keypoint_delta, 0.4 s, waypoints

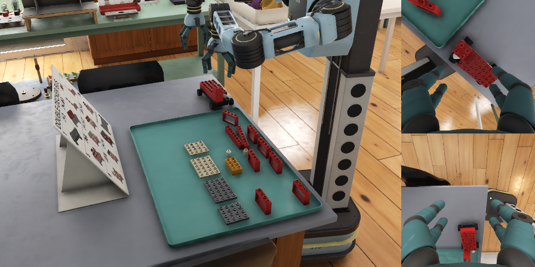R -40 589 1703, 0 100 0, 95 0 30, 80, tips 19 -48 131, 19 48 131, -19 48 131, -19 -48 131. L 53 615 1461, -1 100 0, -90 0 44, 81, tips 19 49 131, 19 -48 131, -19 -49 131, -19 49 131. Base. Camera 1510, -2 52 85, 100 3 0

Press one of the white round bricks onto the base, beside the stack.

R500500500496500498504500501i500501500m500500500r500499500 L484510512486499468514500536t500500500i500500500m500499500r500500500 B500500500
